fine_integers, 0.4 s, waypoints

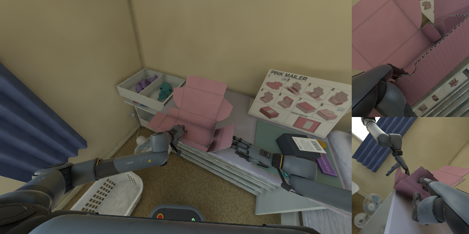R 393 -301 784, 26 41 -87, 48 73 49, 47, tips 28 82 93, 33 142 97, 6 149 106, -22 144 97. L 494 2 763, 19 -10 -98, -85 47 -22, 96, tips 17 13 122, 29 -107 123, 6 -110 124, -18 -107 121. Base. Head 3 48. Camera 126 3 1362, 67 4 -74, 5 -100 0
39277,-30132,78379,8365,27906,7326,4733,2772,8182,9258,3328,14230,9659,560,14901,10641,-2189,14440,9682,49381,153,76303,-15295,25965,-2787,9600,1684,1285,12187,2915,-10672,12283,560,-10969,12387,-1801,-10719,12085,0,0,0,524,8387

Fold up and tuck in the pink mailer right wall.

41697,-29709,79932,7267,28549,7286,4807,2779,8192,9253,3338,14215,9675,560,15367,10087,-2157,14454,9669,48869,739,74287,-15702,26365,-1815,8982,1692,1306,12194,2889,-10738,12302,560,-7454,12489,-1849,-10659,12059,-5,0,-2,554,8383
